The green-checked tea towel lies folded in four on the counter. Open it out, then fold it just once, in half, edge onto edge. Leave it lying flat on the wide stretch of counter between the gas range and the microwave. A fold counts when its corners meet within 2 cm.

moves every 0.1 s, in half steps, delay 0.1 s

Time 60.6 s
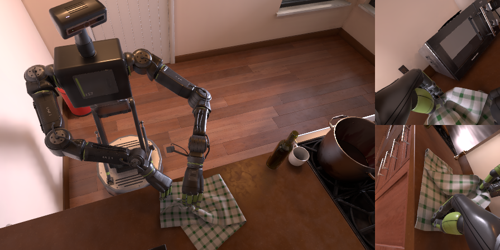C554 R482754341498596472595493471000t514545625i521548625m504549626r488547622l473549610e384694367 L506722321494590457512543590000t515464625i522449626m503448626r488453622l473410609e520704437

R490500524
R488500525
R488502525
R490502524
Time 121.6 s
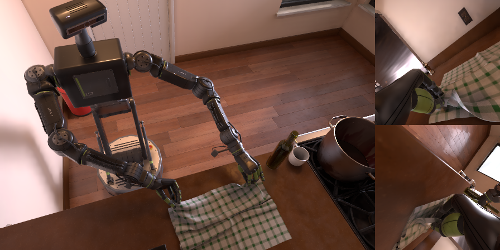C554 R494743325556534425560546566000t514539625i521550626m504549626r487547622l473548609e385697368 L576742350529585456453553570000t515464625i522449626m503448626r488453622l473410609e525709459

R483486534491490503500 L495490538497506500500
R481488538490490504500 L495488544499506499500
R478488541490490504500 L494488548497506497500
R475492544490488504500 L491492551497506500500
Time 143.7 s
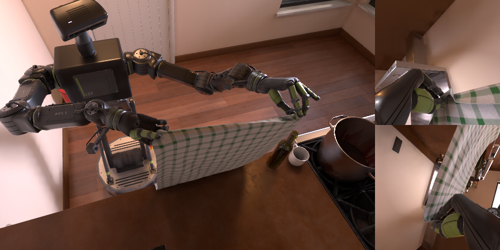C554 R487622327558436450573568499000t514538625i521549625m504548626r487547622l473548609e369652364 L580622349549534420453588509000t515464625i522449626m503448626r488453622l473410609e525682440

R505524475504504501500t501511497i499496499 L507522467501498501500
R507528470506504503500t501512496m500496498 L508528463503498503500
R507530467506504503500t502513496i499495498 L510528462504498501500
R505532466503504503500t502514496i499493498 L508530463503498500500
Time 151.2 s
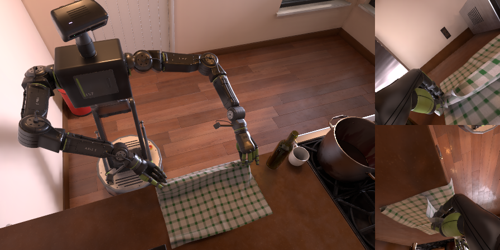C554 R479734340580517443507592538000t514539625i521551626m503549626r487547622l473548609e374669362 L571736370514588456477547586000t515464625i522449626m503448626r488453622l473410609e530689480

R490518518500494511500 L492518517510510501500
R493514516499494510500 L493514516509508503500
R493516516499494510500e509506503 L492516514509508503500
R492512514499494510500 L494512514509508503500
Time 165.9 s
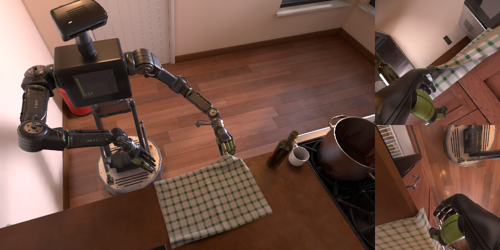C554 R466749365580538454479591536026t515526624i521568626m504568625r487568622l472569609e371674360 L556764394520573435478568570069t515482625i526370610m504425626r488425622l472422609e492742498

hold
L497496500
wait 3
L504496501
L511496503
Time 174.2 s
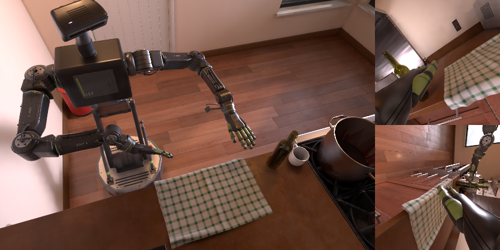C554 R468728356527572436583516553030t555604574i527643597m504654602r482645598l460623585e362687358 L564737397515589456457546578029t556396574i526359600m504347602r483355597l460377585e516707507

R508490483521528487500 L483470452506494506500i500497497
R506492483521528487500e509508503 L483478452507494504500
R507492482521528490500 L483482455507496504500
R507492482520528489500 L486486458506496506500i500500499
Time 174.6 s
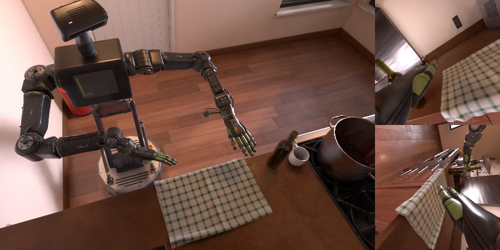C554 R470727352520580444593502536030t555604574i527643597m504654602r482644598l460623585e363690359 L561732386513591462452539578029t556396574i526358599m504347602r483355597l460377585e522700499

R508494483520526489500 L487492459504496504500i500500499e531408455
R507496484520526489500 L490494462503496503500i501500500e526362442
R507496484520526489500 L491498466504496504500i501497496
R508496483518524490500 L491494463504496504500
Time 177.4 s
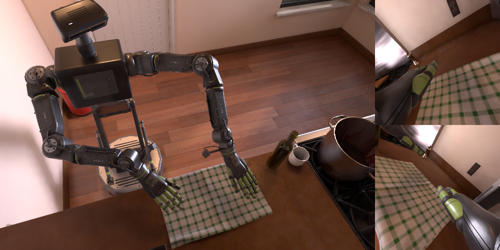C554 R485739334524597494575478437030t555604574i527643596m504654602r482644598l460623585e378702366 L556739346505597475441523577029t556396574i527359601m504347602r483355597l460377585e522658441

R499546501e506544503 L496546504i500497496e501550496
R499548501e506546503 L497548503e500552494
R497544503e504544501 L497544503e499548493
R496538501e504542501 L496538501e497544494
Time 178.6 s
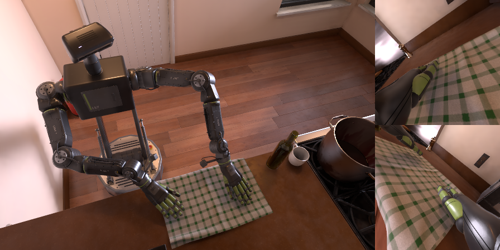C554 R484760334524597493575478437030t555604574i527643596m504654602r482644598l460623585e379725366 L556760346505597475441523577029t556396574i526359600m504347602r483355597l460377585e522680440

hold
R499502501 L499502501
R499508499 L499510499i500497496
R499512499 L497514497
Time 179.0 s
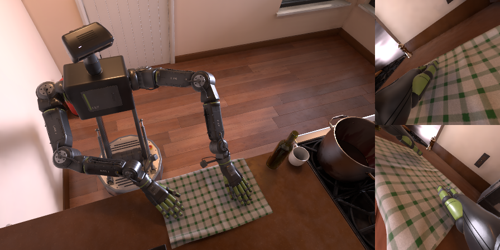C554 R485761334524597494575478437030t555604574i527643596m504654602r482644598l460623585e379725366 L557761346505597475440523577029t556396574i527359600m504347602r483355597l460377585e522680440

R497514497 L497514497i500501500
R499510499 L499508499500500500500i500497496
R497504500 L499504501
R497500503
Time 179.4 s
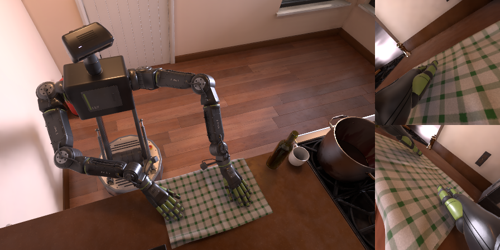C554 R485764333524597494575478437030t555604574i527643596m504654602r482644598l460623585e379726367 L557764345505597476441523577028t556396574i526360602m504347602r483355597l460377585e522683439

R497502503 L497500503
L496500501
R497500500 L496500501i500501500
R497500500 L496500501i501497496
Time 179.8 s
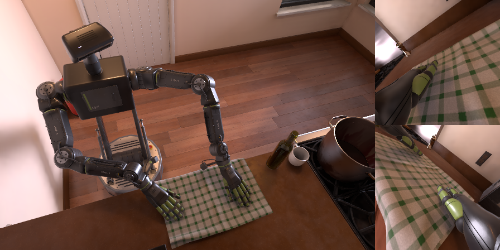C554 R485764333524597494575478437030t555604574i527643596m504654602r482644598l460623585e379727367 L557765345505597476441523577029t556396574i526359601m504347602r483355597l460377585e522683439

L497500503
R497500503 L497500503
R497500503 L497500503i500497496
hold
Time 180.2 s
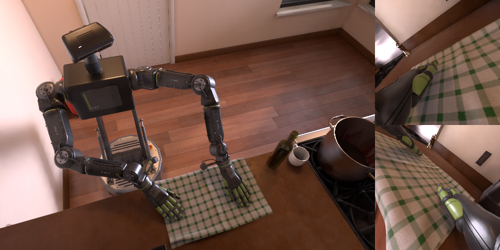C554 R485765333524597494575478437030t555604574i527643597m504654602r482644598l460623585e379727367 L557765345505597475441523577029t556396574i527359600m504347602r483355597l460377585e522684439

R497500500 L499500501i500501500
Li500497496
hold
Li501496494
L496498501
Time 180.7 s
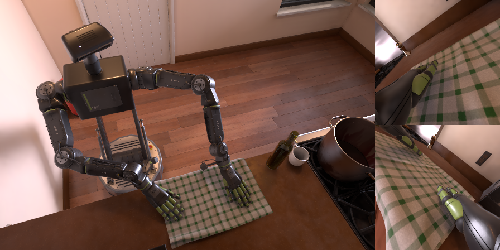C554 R485765333524597493575477437030t555604574i527643596m504654602r482645598l460623585e379727367 L557765345505597475441523577029t556396574i526359600m504346602r483355597l460377585e522684439

Rr500500499 Li500501500
L496496501
Rm500499501 L497488503i500497496
L496482507i500495494
Rr500500501 L490480516
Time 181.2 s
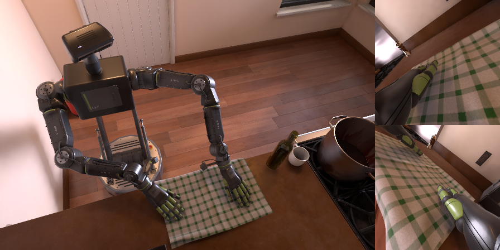C554 R485765333524597493575477437030t555604574i527643597m504654601r482645597l460623585e379727367 L557765345505597475441523577028t556396574i526361602m504346602r483355597l460377585e522683439

L485484527i500497496
L480492537i500501500
L480498540
L482504533i501497496
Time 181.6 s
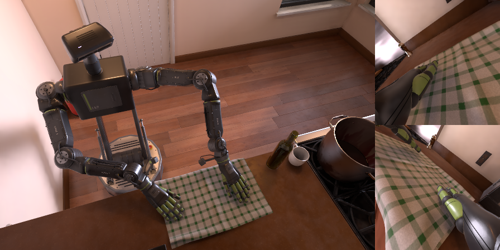C554 R485765333524597493575477437030t555604574i527643597m505654602r482645597l460623585e379727367 L554762350505597475441523577029t556396574i526360601m504346602r483355597l460377585e525682446

L486510523
L490512513
L496512507
Li500497496
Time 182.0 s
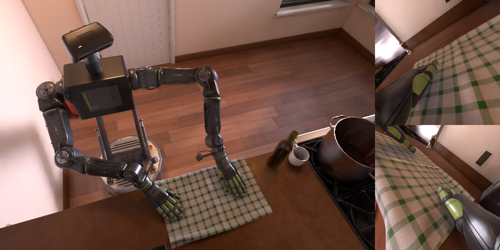C554 R485765333524597493574477437030t555604574i527643597m504654602r482645597l460623585e379727367 L552764355505597475441523577029t556396574i527360601m504346602r483355597l460377585e527685452

hold
hold
Rm500499502
L497498503
L496500501
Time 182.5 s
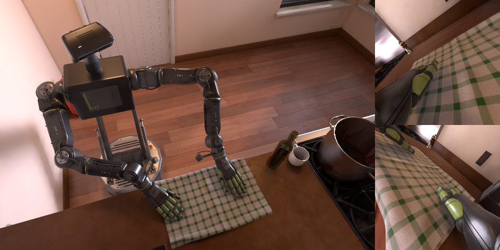C554 R485765333524597493574477437030t555604574i527643597m504654602r482645597l460623585e379727367 L552765356505597475441523577029t556396574i526359601m504346602r483355597l460377585e527685452

R497500503m500500499
L499500501
Rm500501498 Li500501500
Rm500500498 L499500501i500497496
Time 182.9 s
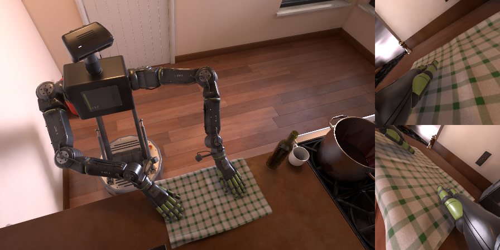C554 R485765333524597493574477437029t555604574i527643597m504653602r482645597l460623585e379728367 L552766356505597475441523577029t556396574i526359601m504346601r483355597l460377585e527686452

R499502501 L497502503i501496495m500501501
Rm500500498 Li501496494
Rm500500497 Li500500499
R497500500m500501496 L499500499r499501501
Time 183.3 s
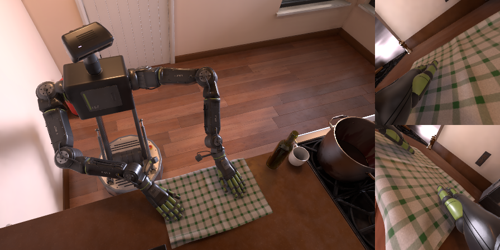C554 R485765333524597493574477437030t555604574i527643597m504654602r482645597l460623585e379728367 L552766356505597475441523577029t556396574i527358600m505346601r483355597l460377585e527686452

R499498499m500501495 L500500497i500501500
R501498496m500500499 L500500497i500496495m500502502
R503500494m500501500r500499501 L501502496i500496493
R503498494m500501501 L503502491i500495493
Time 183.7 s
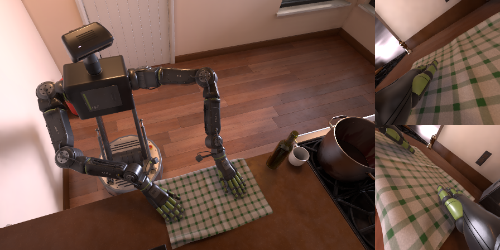C554 R485766333524597493574477437030t555604574i527643596m504655598r482646597l460623585e380728368 L552766355506597475441524577029t556396574i526359600m504347602r482355597l460377585e527686451

R503498491m500500502 L503500491i500500499
R503500491m500498504 L504500490
R504500490 L506500489i500501500
R506500489r500498502 L507500487i501497495
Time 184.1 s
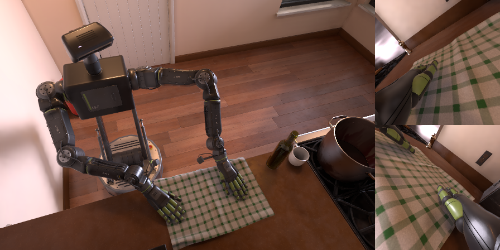C554 R486766331524597493575477437030t555604574i527643597m505655600r483646596l460623585e381727368 L554766353506597475441524577028t556396574i526360601m505347602r482355597l460377585e526686449

R506500486m500498502 L506502486i501496494r500500501
R506500486 L507502484i501496493m499501502
R506500486m499498502 L507500484
R506502486m499498502r499499502 L507498484i500501500
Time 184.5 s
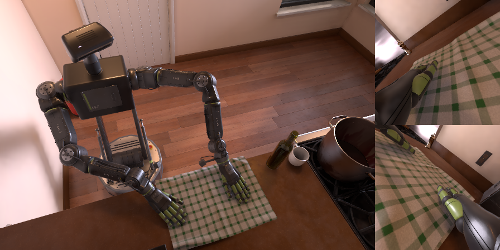C554 R488766327524597493575477437030t555604574i527643596m505654601r483645597l460623585e384726369 L556766349506597475441523577030t556396574i527358599m504345601r482354597l460377585e525685444

R506502486 L507500484i500501500m500503503
R504500487m499497503r499498502 L507500484i500501500m500502502
R504500487 L506502486i500496495m500502502r500501500
R503500489 L504502487i500495494r500501499
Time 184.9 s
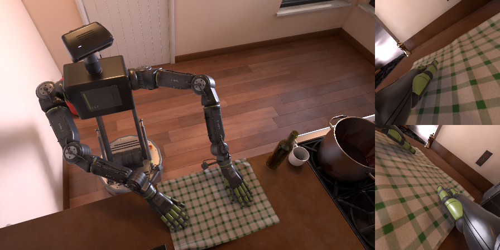C554 R490766324524597493575477438030t555604574i527643596m504654601r483645598l460623585e388724371 L558765345506597475441524577028t556396574i526360602m504347602r482355598l460377585e523685439

R503502491m500498503 L504502490i500495493
R503502491 L501502493i500500499r500501499
R501500493 L500502494m500502501r500501499
R500500494m500497503r499499502 L499502496i500501500r500501498
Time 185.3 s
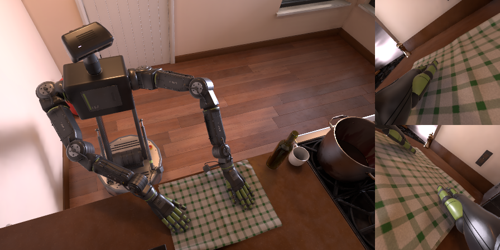C554 R492766322524597493574477438030t555604574i527643596m504654602r483645598l460623585e392723373 L560765343506597475441524577028t556396574i526359601m504347603r483356599l460377585e520684434

R499502496 L499504496i501496495
R499502499 Lr500497493
Rr499499501 L496502501i501495494
Rr499500500 Lr500497498
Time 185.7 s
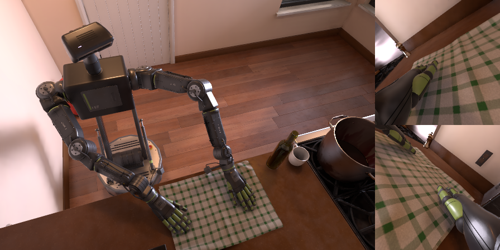C554 R492766321524597493574476438030t555604574i527643596m505653602r482645598l460623585e394722374 L561766341506597475441523577028t556396574i526359600m505347602r483355594l460377585e518683431

Rr499499500 L493500504i500501500r499498500
Li500501500r500500502
Rm499497503 Lm499501503r500503504
Li500496495
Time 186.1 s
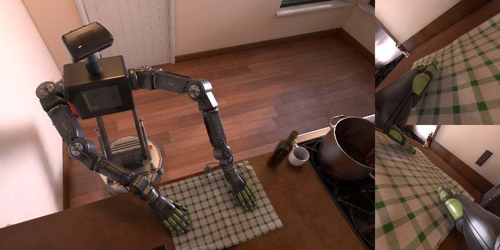C554 R492766320524597493574476438030t555604574i527643596m505654601r482645597l460623585e394722374 L561766341505597475441523577028t556396574i526360601m504347602r482353594l460377585e518683430

Rr500499501 Li500496494m499501502
R494500503m499497504 Li501496494
R494496503 L494496503i501497496
R494492503r500499502 L496492504i500501500m500501501
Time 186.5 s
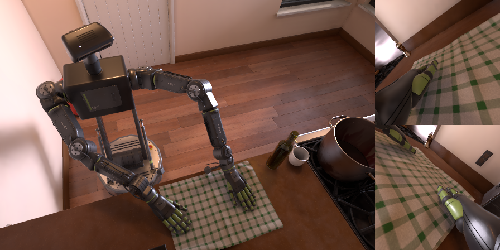C554 R492766321524597493575477438030t555604574i527643597m504654602r482645597l460623585e394722374 L561766341505597475441523577029t556396574i527358599m504346602r482355597l460377585e518683430

R494490503r500499501e504486499 L493490504
R494488503m500498503r501500500 L493488504i500501500m500501499
R496484504 L493484504i501496494m500501499
R494480506m500501499r500501499e501484496 L493480504m500501500e479478479
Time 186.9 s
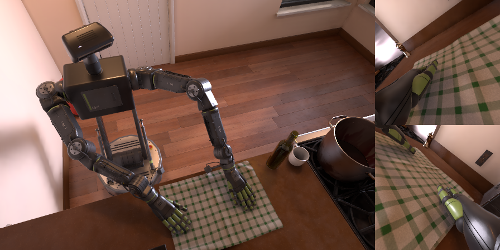C554 R492764320524597493575478437029t555604574i527643597m504651605r482644598l460623585e394720374 L561764341505597475441523577026t556396574i526362603m504350606r482355597l460377585e517681429

R494476506m500503496 L492478506m500496495
R493470507m500502497 L492474509
R487466513m500503496e481476482 L490468516i500501500
R479458521m500503497 L487460524i500497496e497468523
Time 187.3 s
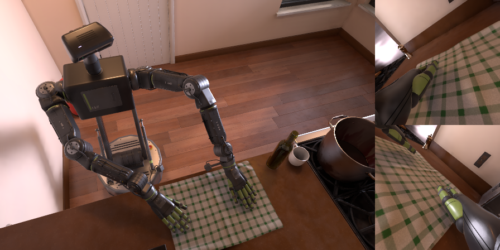C554 R492759321524597494574478437028t555604574i527643597m504651605r482645597l460623585e392717372 L560759342505597475441523577027t556396574i527359601m504350606r482355597l460377585e513675428

R469452531 L480454537e524474561
R462448538 L476450544m500501500e535482582
R455450543m500501498e445474471 L475452551m500497496e532488585
R452456546 L474458555i500501500
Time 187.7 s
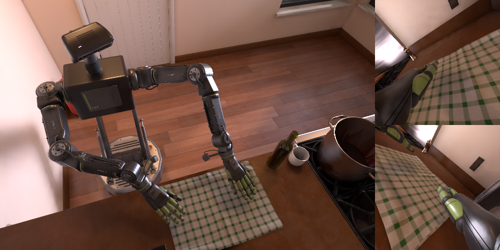C554 R485749328524597493574477437030t555604574i527643596m504654602r482645597l460623585e381711365 L557749350505597475441523577026t556396574i527359600m504352608r482355597l460377585e517669440

R451462544m500499500 L476462555i500497496
R448470544 L478472560
R445474547 L481476565
R442476550e450486488 L481476571
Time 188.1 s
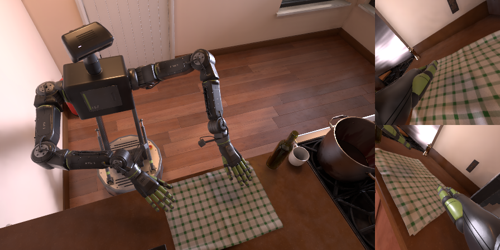C554 R474742338524597493574477437029t555604574i527643596m504653602r482645597l460623585e368707359 L553742362505597475441523577027t556396574i526359600m504350606r482355597l460377585e521666458

R441478551e450498490 L481478574m500501500
R440480550 L482480575i500501500m500497496
R438484546 L484484574i500498497
R440484544 L485486572
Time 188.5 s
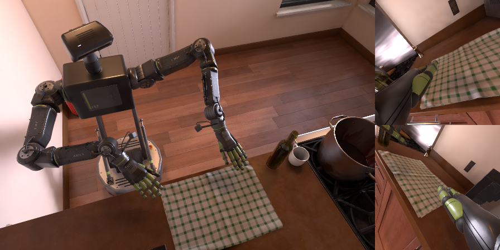C554 R462738348524597493574477437029t555604574i527643596m504653602r482645597l460623585e357706357 L549737378505597475441523577026t556396574i526361602m504351608r482355597l460377585e522666476

R444488543 L486488568
R448490541 L488490567
R452492537 L491494564i501497496
R454494533 L492494559
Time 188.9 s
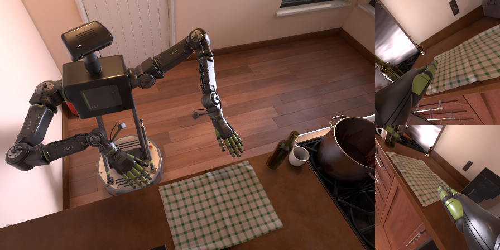C554 R450735357524597493574477437029t555604574i527643596m504653602r482645597l460623585e347706357 L547735392505597475441523577027t556396574i526360601m504350606r482355597l460377585e518663490

R458496531e469492500 L492496554
R459496530 L490496550
R461496529 L490496547
R468496524 L492496540i500497496
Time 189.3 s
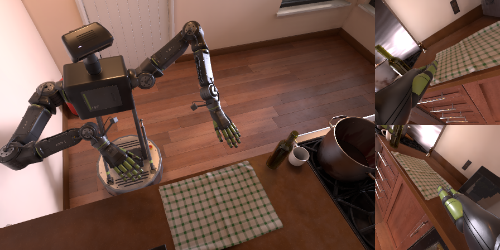C554 R441735364524597493574477437029t555604574i527643596m504653602r482645597l460623585e339706357 L545735403505597475441523577027t556396574i527360601m504350606r482355597l460377585e511659498

R480500514 L495500523
hold
R500498500 Li500501500
Li500497496
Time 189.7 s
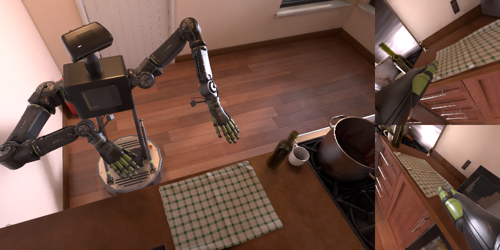C554 R438735367524597493574477437029t555604574i527643596m504653602r482645597l460623585e336706357 L545735408505597475441523577027t556396574i526360601m504350606r482355597l460377585e507657502

hold
hold
Le504506504
L499496501e510522515
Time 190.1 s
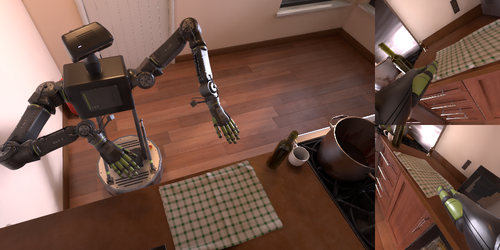C554 R438735366524597494575478437029t555604574i527643596m504653602r482645597l460623585e336705357 L545735408505597476441523577027t556396574i526359600m504350606r482355597l460377585e507657502

Li500501500e514534523
Li501497496e513540524
Le514544523
Le514546523
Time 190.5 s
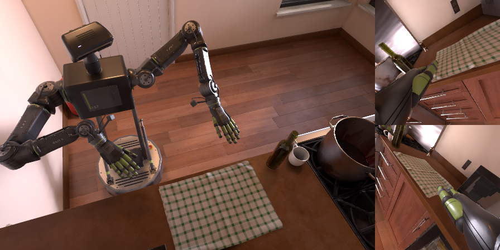C554 R438735366524597494575478437029t555604574i527643596m504653602r482645597l460623585e336705357 L545735408505597475441523577026t556396574i526360601m504350606r482355597l460377585e510663506

L496498499i500497496e513544518
L490498490
L481498479501502499500i500501500
L477498472501504499500i500497496
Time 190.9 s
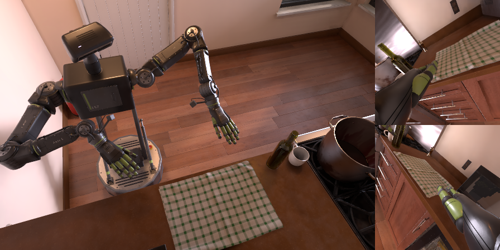C554 R438735367524597493575478437029t555604574i527643596m504653602r482645597l460623585e336706357 L544735406505597475441523577027t556396574i526359601m504350606r482355597l460377585e513672509

L476498470500504500500
L473498468
L471500466500504500500
L470500462500504500500
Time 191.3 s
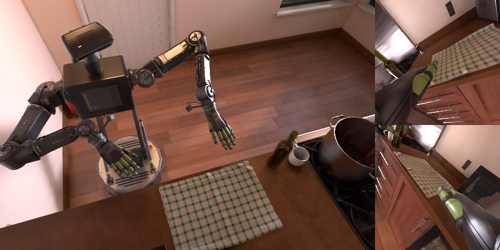C554 R438735366524597493575478437029t555604574i527643596m504653602r482645597l460623585e336705357 L539735399504597476443522579027t556396574i526359600m504350606r482355597l460377585e517676505

L470500459500504500500i500501500
L467502454500506500500i501498497
L466502449499506499500i501497496
L464504445499506499500
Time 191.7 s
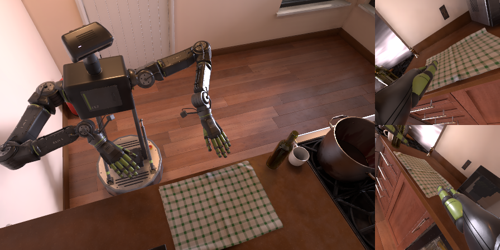C554 R438735366524597493575478437029t555604574i527643596m504653602r482645597l460623585e337705357 L532736389503597476446522581026t556396574i526360602m504350606r482355597l460377585e523685498

L463506444500506500500
L461510439500506500500e519634421
L461510437499506499500i500497496
L458510434499508499500
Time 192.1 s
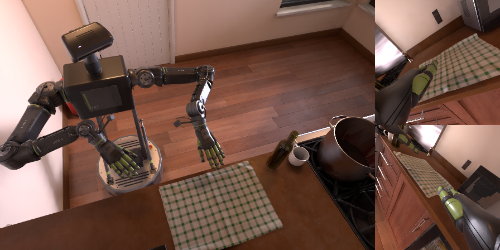C554 R438735366524597493575478437029t555604574i527643596m504653602r482645597l460623585e337705357 L525738376502597475449522583027t556396574i527360601m504350606r482355597l460377585e529710484

L458512431500508500500
L460512430500508500500
L461514428500508497500i500501500
L463514430499508499500i500497496
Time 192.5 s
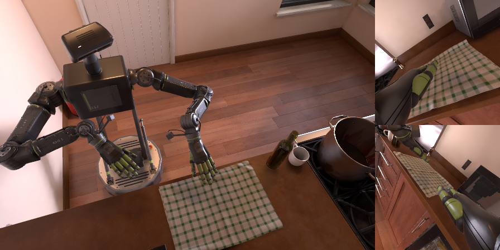C554 R438735366524597494574478437029t555604574i527643596m504653602r482645597l460623585e336705357 L516741361501597476454522586027t556396574i526360601m504350606r482355597l460377585e527727464

L464514431500508500500
L467518434500508500500
L468520435499508499500
L470522437499508499500
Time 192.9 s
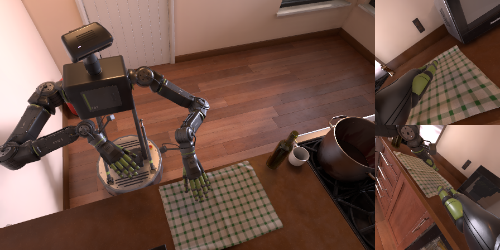C554 R438735366524597494575478437029t555604574i527643596m504653602r482645597l460623585e337705357 L509746345499597476460521589027t556396574i526359600m504350606r482355597l460377585e522734447

L473524439497506500500i500501500
L477526444497506500500i501497496
L480524449499506499500
L484522453499504499500
